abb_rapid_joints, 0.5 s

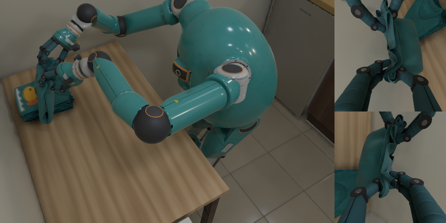R joints 73 39 -18 110 41 -80 26, 640 -83 1078, 77 41 -49, 43 22 87, 4, tips 0 -15 147, 12 5 147, -12 7 147. L joints 115 59 -80 111 45 -56 75, 634 24 1079, 81 -33 -49, -45 19 -87, 0, tips 0 11 146, 12 -6 147, -12 -6 147. Torso joints 427. Base. Camera 426 829 1793, -16 -62 -76, -97 25 0
T_ROB_R: MoveAbsJ [72.7,39.4,-17.9,110.3,40.6,-79.6,25.7], vmax, fine, tool0;
T_ROB_R: g_MoveTo 3.5;
T_ROB_R: Set_thumb [0.0,-14.7,146.9];
T_ROB_R: Set_index [11.5,5.1,146.9];
T_ROB_R: Set_middle [-11.5,6.8,147.2];
T_ROB_L: MoveAbsJ [115.0,58.9,-80.0,110.7,44.8,-56.4,74.5], vmax, fine, tool0;
T_ROB_L: g_MoveTo 0.0;
T_ROB_L: Set_thumb [0.0,11.0,146.4];
T_ROB_L: Set_index [11.5,-5.8,147.3];
T_ROB_L: Set_middle [-11.5,-5.9,147.2];
Set_torso [426.8];
Set_base [0.0,0.0,0.0];

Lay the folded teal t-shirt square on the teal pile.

T_ROB_R: MoveAbsJ [72.1,42.9,-13.7,95.7,51.9,-68.2,8.6], vmax, fine, tool0;
T_ROB_R: g_MoveTo 0.0;
T_ROB_R: Set_thumb [0.0,6.8,136.7];
T_ROB_R: Set_index [11.5,-10.1,139.6];
T_ROB_R: Set_middle [-11.5,-8.3,139.7];
T_ROB_L: MoveAbsJ [116.3,45.2,-81.7,94.8,41.0,-57.9,77.1], vmax, fine, tool0;
T_ROB_L: Set_thumb [0.0,-9.7,136.1];
T_ROB_L: Set_index [11.5,9.6,140.0];
T_ROB_L: Set_middle [-11.5,9.3,140.0];
Set_base [-0.3,0.0,0.0];
